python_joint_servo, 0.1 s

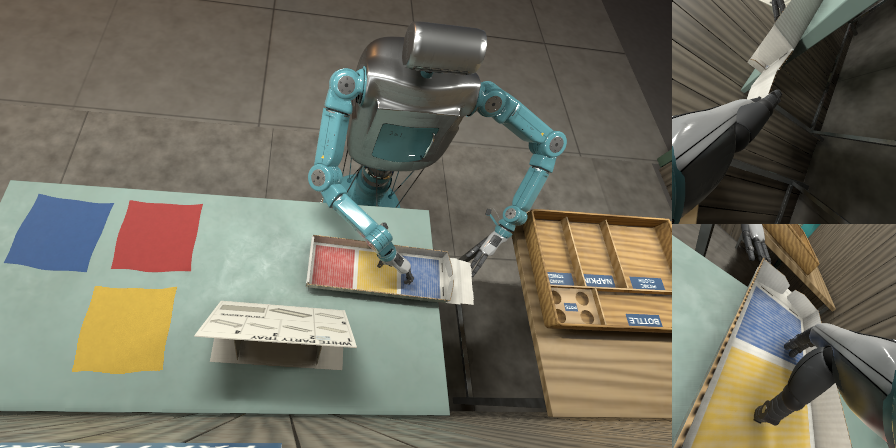R joints 51 12 -51 72 51 -59 -26, 552 -6 816, 8 -1 -100, 44 90 3, 96, tips 15 -9 123, 21 105 124, 4 101 126. L joints 35 69 -68 90 109 -8 -54, 454 368 745, 20 -4 -98, -78 60 -18, 29, tips 55 -104 74, 23 -142 98, 4 -154 102. Torso joints 306. Base. Camera 960 -376 2076, -42 11 -90, 0 99 13
right.servo_j([0.898, 0.201, -0.893, 1.265, 0.896, -1.025, -0.449])
right.gripper.move(0.096)
right.move_thumb(0.015, -0.009, 0.123)
right.move_index(0.021, 0.105, 0.124)
right.move_middle(0.004, 0.101, 0.126)
left.servo_j([0.607, 1.209, -1.186, 1.571, 1.907, -0.145, -0.944])
left.gripper.move(0.029)
left.move_thumb(0.055, -0.104, 0.074)
left.move_index(0.023, -0.142, 0.098)
left.move_middle(0.004, -0.154, 0.102)
torso.move(0.306)
base.move(0.000, 0.000, 0.000)

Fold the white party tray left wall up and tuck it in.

right.servo_j([0.903, 0.179, -0.911, 1.208, 0.904, -1.037, -0.469])
right.move_thumb(0.017, -0.008, 0.123)
right.move_middle(0.008, 0.111, 0.126)
left.servo_j([0.642, 1.199, -1.217, 1.570, 1.863, -0.161, -0.926])
left.gripper.move(0.032)
left.move_index(0.038, -0.148, 0.088)
